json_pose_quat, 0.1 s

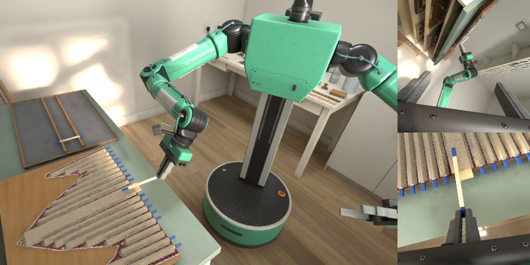R 687 -211 78, 43 -25 -87, -49 -87 0, 7. L 566 337 127, 26 -96 -8, 57 8 82, 110. Base. Camera 1128 102 628, -75 -33 -57, -46 89 8
{"right": {"position": [0.687, -0.211, 0.078], "rotation": [0.068, 0.934, -0.247, 0.249], "gripper": 0.007}, "left": {"position": [0.566, 0.337, 0.127], "rotation": [0.667, 0.668, 0.308, -0.116], "gripper": 0.110}, "base": [0.000, 0.000, 0.000]}

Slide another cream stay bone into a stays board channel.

{"right": {"position": [0.696, -0.158, 0.078], "rotation": [0.068, 0.933, -0.249, 0.249], "gripper": 0.000}}
